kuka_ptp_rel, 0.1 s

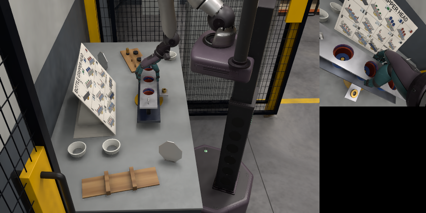R joints -2 53 0 138 -20 -46 -2, 371 75 134, -3 3 -100, 92 39 -1, 73, tips 15 4 125, 21 92 126, 4 91 126, -12 92 121, -28 91 109. Torso joints 859. Base. Camera -146 1282 1033, 27 -72 -63, -93 -36 0

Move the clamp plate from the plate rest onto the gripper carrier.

PTP_REL {A1 -0.04, A2 0.01, A3 -0.03, A4 0.20, A5 0.05, A6 -0.21, A7 -0.06}
GRIP(57.9)
